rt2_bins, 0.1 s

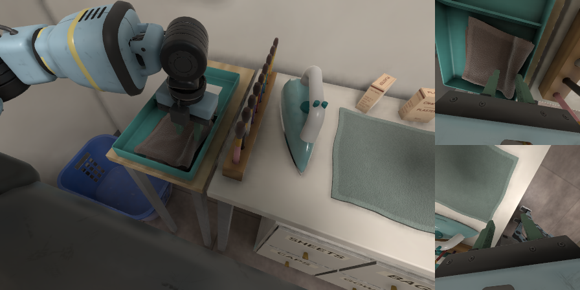R 415 -302 1022, 0 0 -100, -78 -62 0, 57. L 462 196 889, 0 10 -100, 0 -100 -10, 34. Base. Head 20 54. Camera 192 25 1274, 55 20 -81, 34 -94 0

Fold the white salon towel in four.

0 128 128 128 128 128 128 124 127 128 135 126 128 128 168 128 128 128 128 128
